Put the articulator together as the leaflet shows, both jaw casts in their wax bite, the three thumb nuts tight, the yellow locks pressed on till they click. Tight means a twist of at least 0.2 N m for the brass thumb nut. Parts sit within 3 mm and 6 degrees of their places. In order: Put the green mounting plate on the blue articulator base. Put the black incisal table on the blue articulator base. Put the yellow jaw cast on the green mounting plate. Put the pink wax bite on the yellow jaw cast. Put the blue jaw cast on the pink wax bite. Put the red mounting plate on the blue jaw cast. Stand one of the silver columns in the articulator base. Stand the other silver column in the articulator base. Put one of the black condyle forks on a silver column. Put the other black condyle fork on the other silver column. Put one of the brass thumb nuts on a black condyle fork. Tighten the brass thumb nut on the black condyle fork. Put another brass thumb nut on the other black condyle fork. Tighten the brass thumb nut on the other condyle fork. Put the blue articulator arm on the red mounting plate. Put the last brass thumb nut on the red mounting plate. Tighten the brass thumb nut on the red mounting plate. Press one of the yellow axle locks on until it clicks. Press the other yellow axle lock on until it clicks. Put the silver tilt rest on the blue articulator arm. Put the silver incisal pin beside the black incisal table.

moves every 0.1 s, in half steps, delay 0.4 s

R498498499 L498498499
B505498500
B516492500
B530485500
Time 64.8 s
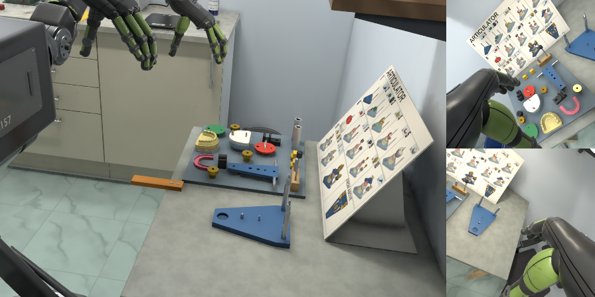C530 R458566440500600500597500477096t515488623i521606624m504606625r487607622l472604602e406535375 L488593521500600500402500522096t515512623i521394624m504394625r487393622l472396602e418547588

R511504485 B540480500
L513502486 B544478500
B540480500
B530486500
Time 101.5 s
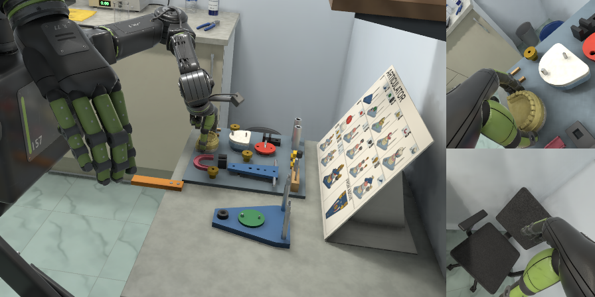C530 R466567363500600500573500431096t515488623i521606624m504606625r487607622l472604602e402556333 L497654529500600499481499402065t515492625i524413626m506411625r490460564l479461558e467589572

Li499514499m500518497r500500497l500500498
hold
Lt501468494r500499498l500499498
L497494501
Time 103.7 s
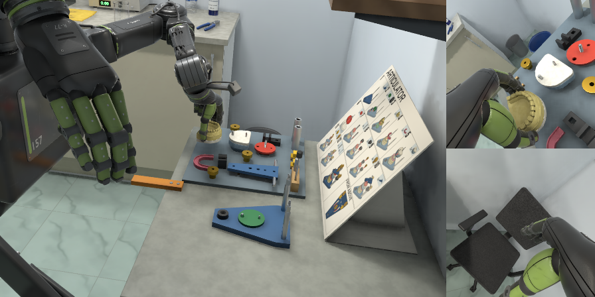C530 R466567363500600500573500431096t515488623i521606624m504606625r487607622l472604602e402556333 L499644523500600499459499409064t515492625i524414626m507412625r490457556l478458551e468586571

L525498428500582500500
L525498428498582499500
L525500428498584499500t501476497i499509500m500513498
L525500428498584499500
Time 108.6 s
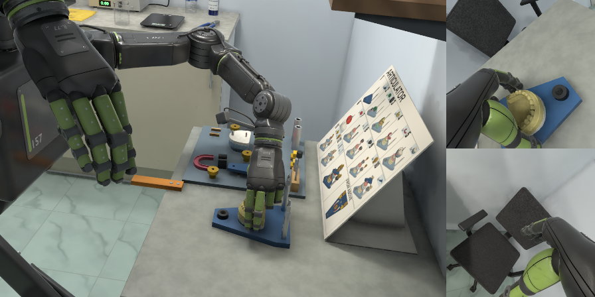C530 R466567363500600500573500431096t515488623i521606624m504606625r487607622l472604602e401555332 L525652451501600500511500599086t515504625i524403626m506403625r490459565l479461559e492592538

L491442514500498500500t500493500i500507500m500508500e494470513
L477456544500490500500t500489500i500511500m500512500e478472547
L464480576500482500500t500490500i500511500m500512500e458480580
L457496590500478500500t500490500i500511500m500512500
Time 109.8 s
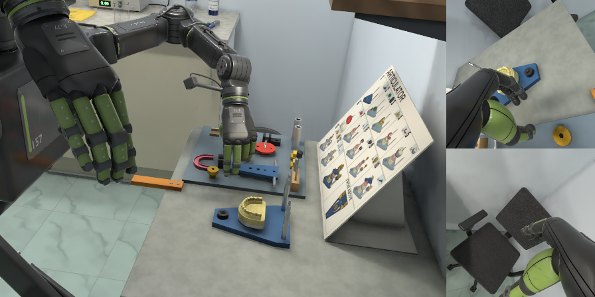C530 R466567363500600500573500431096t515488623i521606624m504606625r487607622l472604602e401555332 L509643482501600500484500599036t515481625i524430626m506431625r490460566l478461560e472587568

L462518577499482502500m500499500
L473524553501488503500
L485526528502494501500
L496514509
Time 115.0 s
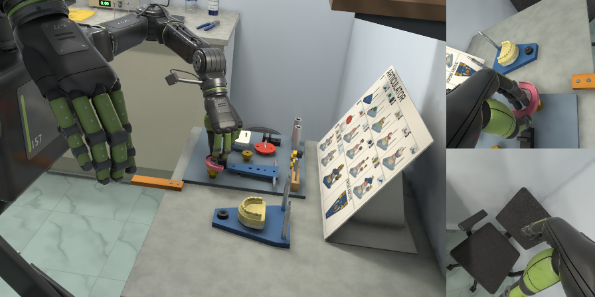C530 R466567363500600500573500431096t515488623i521606624m504606625r487607622l472604602e401555332 L504644493499600500457500590012t515467625i524441626m506439625r490457556l478458551e453590581

L540488410r500501500
L537492418498496499500
L528506440498496499500
L517516464
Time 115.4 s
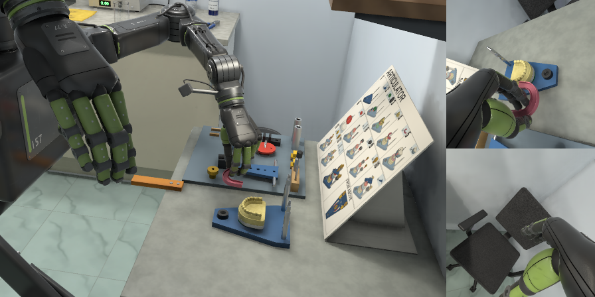C530 R466567363500600500573500431096t515488623i521606624m504606625r487607622l472604602e401555332 L514642473499600499453500588012t515467625i524441626m507439625r490457557l479458552e473585566

L507512486e509498485
hold
L498498504501498498500
hold
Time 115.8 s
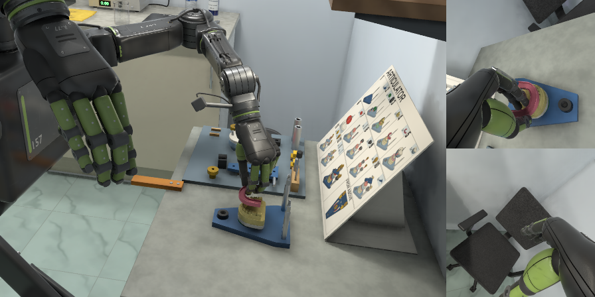C530 R466567363500600500573500431096t515488623i521606624m504606625r487607622l472604602e401555332 L522642457499600499451500587012t515467625i524441626m507439625r490458557l479458552e486584551

hold
hold
hold
L498498504
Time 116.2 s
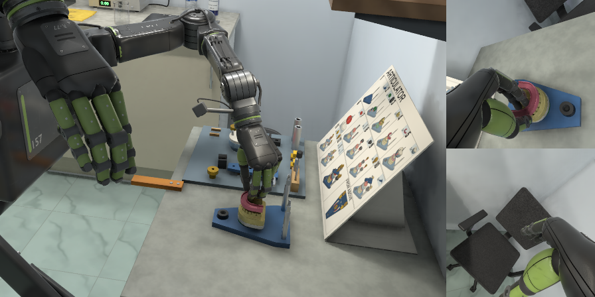C530 R466567363500600500573500431096t515488623i521606624m504606625r487607622l472604602e401555332 L522643456500600499450501587012t515467625i524441626m507439625r490458557l479458552e487583549

hold
hold
hold
L499500502500502500500
L499500502499502502500
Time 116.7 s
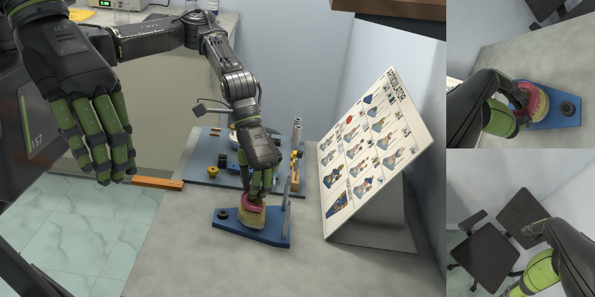C530 R466567363500600500573500431096t515488623i521606624m504606625r487607622l472604602e401555332 L522643456500600499450501587012t515467625i524441626m507439625r490458557l479458552e487583549

L497502501499502502500
L497504501
L499506502
L499506502
L497504501
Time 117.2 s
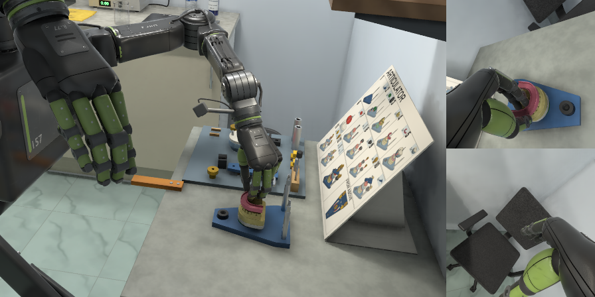C530 R466567363500600500573500431096t515488623i521606624m504606625r487607622l472604602e401555332 L522644456499600499451500587012t515467625i524441626m507439625r490458557l479458552e487584549

L497504501
hold
hold
Lt500494498i500502499m499502499
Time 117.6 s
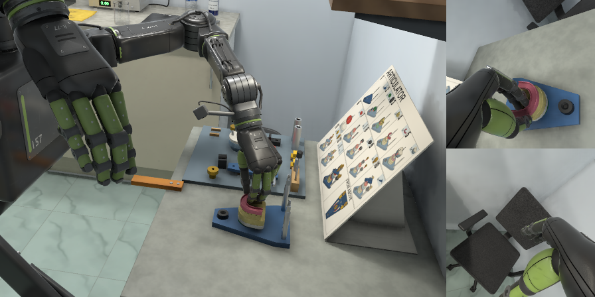C530 R466567363500600500573500431096t515488623i521606624m504606625r487607622l472604602e401555332 L522645456499600499451500587012t515467625i524441626m507439625r490458557l479458552e487584549

Lt500498500i500501500m500501500
Lt500501500i500499500m500499500
Lt500503500i500497500m500497500
Lt500505500i500495500m500495500
Lt500507500i500491500m500493500r500501504l500500502
Lt500505500i500494500m500496500l500502505
hold
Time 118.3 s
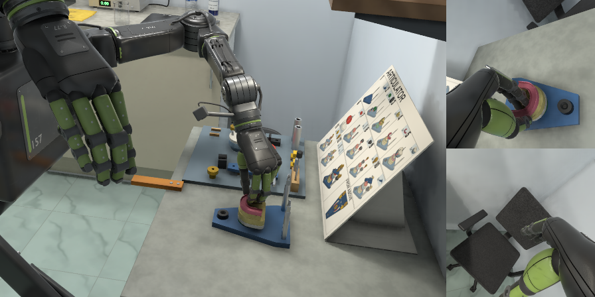C530 R466567363500600500573500431096t515488623i521606624m504606625r487607622l472604602e401555332 L522646456499600499451500587014t515468625i524440626m507438625r490458557l479458552e487585549

Lr500500502l500500503
Lr500500502l500500502
Lr500500502
Lr500500502
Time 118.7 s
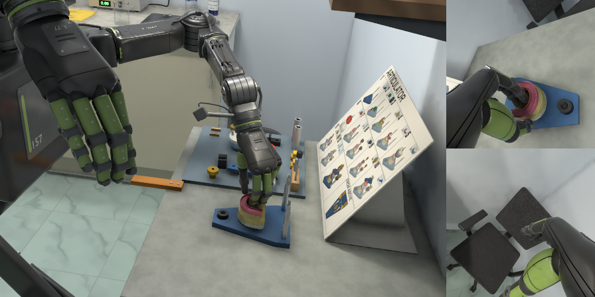C530 R466567363500600500573500431096t515488623i521606624m504606625r487607622l472604602e401555332 L522646456499600499451500587028t515475625i524432626m507432625r490459560l478459554e487585549

Lr500500502l501500501
hold
Lr500501501
Lr500501501l500501501
hold
L497490501
L498478504
L498462514500496500500
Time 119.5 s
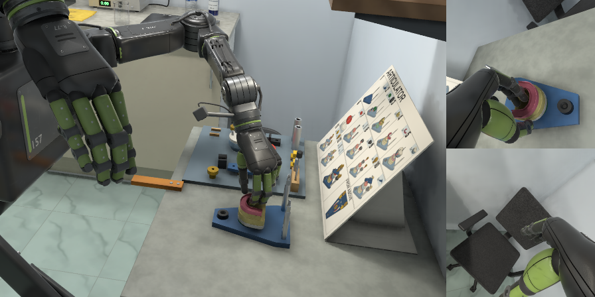C530 R466567363500600500573500431096t515488623i521606624m504606625r487607622l472604602e401555332 L522646456499600499451500587029t515475625i524431626m507432625r490460565l479460559e487585549

L496456531500488500500t500505500i500495500m500495500
L495472562500478500500t500517500i500483500m500483500
L495492590500470500500t500518500i500482500m500481500
L494502601500466500500
L495504604500464500500e438504566
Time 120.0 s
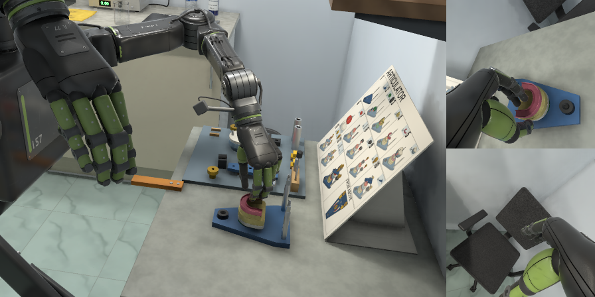C530 R466567363500600500573500431096t515488623i521606624m504606625r487607622l472604602e401555332 L522642457499600499450500587029t515475625i524431626m507432625r490460566l479461560e486583550

L494506601500464500500
L493506599502464501500
L493506599502464501500
L495504599500466500500
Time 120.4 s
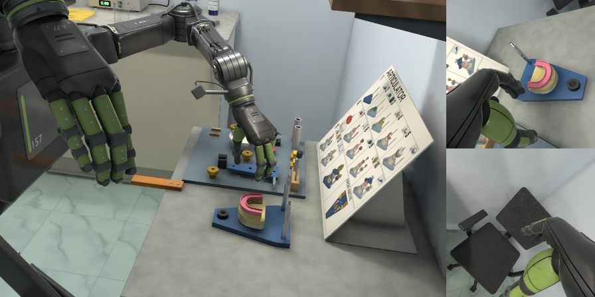C530 R466567363500600500573500431096t515488623i521606624m504606625r487607622l472604602e401555332 L521638475500600499433501574065t515493625i524413626m507413625r490460566l479461560e476583563

L495504599500466500500
L493506599502466501500
L494506597502466501500
L494504592502466501500
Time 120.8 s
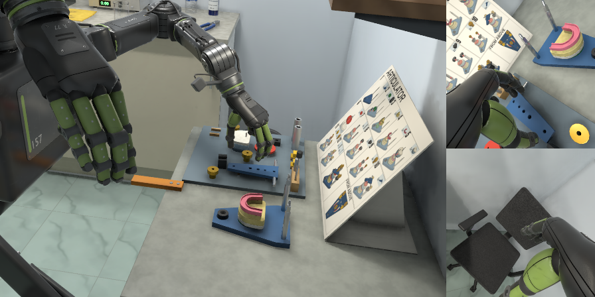C530 R466567363500600500573500431096t515488623i521606624m504606625r487607622l472604602e401555332 L520640497500600499415501553067t515494625i524412626m507412625r490460566l479461560e461586576

L496504573502472501500
L498502550500482500500
L499500526
L499498506502498501500
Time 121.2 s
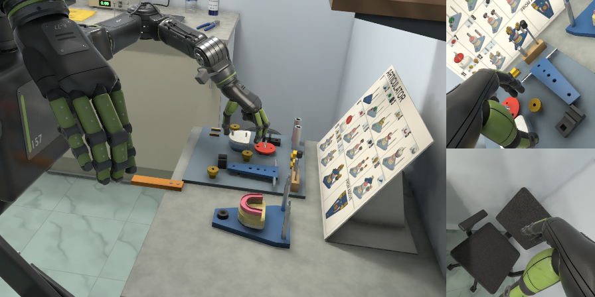C530 R466567363500600500573500431096t515488623i521606624m504606625r487607622l472604602e401555332 L520642519500600499404500529067t515494625i524412626m507412625r490460566l479461560e446591584

hold
L499498497
hold
hold
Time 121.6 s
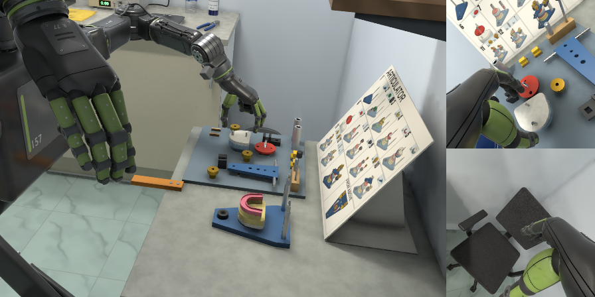C530 R466566363500600500573500431096t515488623i521606624m504606625r487607622l472604602e401555332 L519642531500600499401500514067t515494625i524412626m507412625r490460566l479461560e438593586

L499498497
hold
hold
hold
L499512497
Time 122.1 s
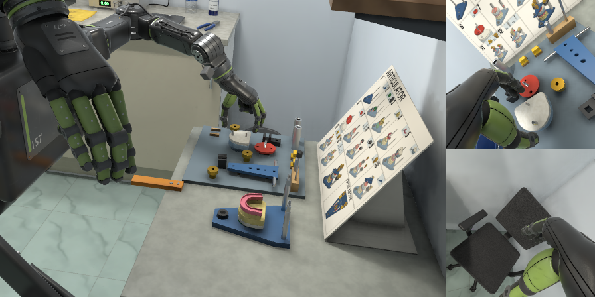C530 R466567363500600500573500431096t515488623i521606624m504606625r487607622l472604602e401555332 L519642531500600500401500514067t515494625i524412626m507412625r490460566l479461560e438593586

L499526497498498499500
L500532500
L500530500
L500522500
L498514499
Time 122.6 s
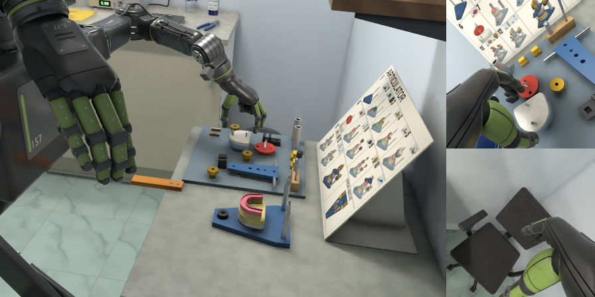C530 R466566363500600500573500431096t515488623i521606624m504606625r487607622l472604602e401555332 L519643531500600500401500514068t515494625i524412626m507412625r490460566l479461560e439592586

L498506499
hold
hold
Lt500495500i500505500m500506500
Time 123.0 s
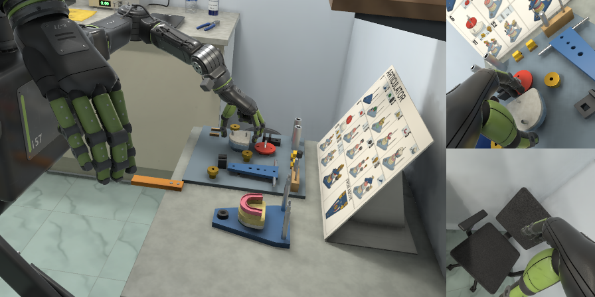C530 R466567363500600500573500431096t515488623i521606624m504606625r487607622l472604602e401555332 L519650531500600499401500513067t515494625i524412626m507412625r490460566l479461560e439593586

Lt500498500i500500499m500501500
Lt501489500i500505500m500506500r500500499l500500498
Lt500497500i500505500m500505500r500500501l501500500
Lt500497500r500500501
Li500501500m500501500l500500501
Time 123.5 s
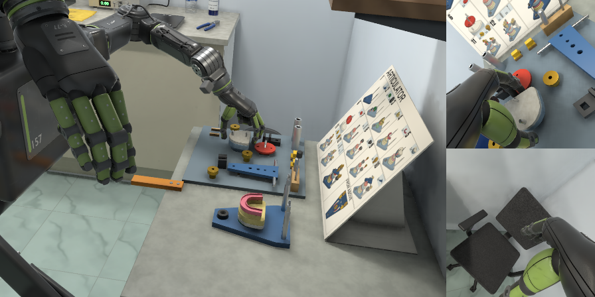C530 R466567363500600500573500431096t515488623i521606624m504606625r487607622l472604602e401555332 L519651531500600499401500513065t515493625i524414626m507413625r490460566l479461560e439593586

Lt501487499i499505500m500505499r500499498l500499499
Lt502476496i499510499m499510498r500500497l500500497
Lt502471494i499513499m499514497r500500497l501500497
Li499514498r500500497l501500497
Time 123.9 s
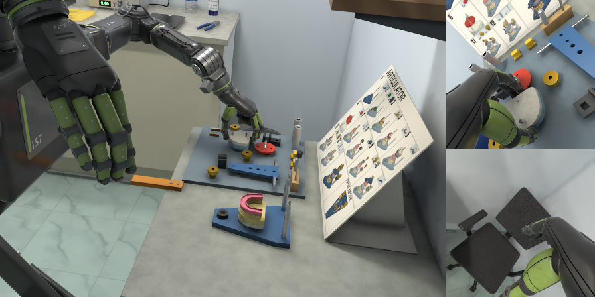C530 R466567363500600500573500431096t515488623i521606624m504606625r487607622l472604602e401555332 L519651531500600499401500513056t515489625i524418625m507418626r490460566l479461560e439593586

Lt501471493i499516497m500516496r500500497
Lr500500497l500500498
Lt501473494i499515498m500515497r500500497l500500498
Lt502474495i499513499m499514497l500500498
Lt502477496i499512499m499512498r500499497l500499498
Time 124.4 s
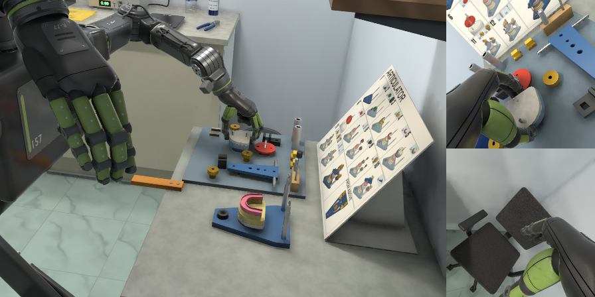C530 R466567363500600500573500431096t515488623i521606624m504606625r487607622l472604602e401555332 L519651531500600499401500513052t516485625i523419625m506419625r490460562l479461556e439593586

L500494500t501479496i499511499m500511498l500499498
L500488500t501480497i499510499
L498482499t501481497m500510498r499499499l500499499
L499476497i499509499
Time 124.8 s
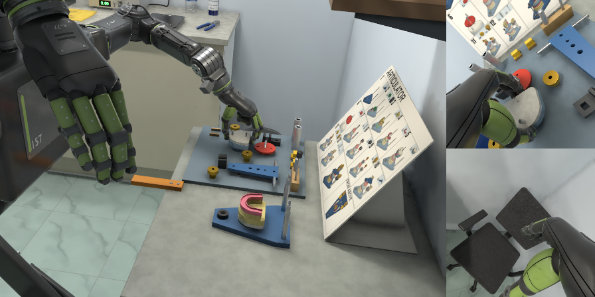C530 R466567363500600500573500431096t515488623i521606624m504606625r487607622l472604602e401555332 L519651531500600499401500513052t515486625i524420625m506419625r491460559l479461553e439593586

L499476497r499499499l500499499
L498482499
L498488499t502479497i500510499m499511498r500498499
hold
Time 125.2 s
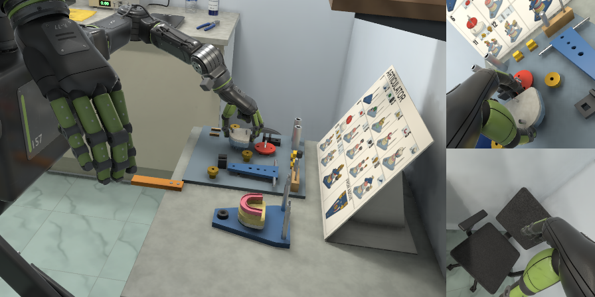C530 R466567363500600500573500431096t515488623i521606624m504606625r487607622l472604602e401555332 L519649531500600499401500513052t515486624i524419625m507419625r490459557l479459551e439593586

hold
hold
L501482485
L502468463
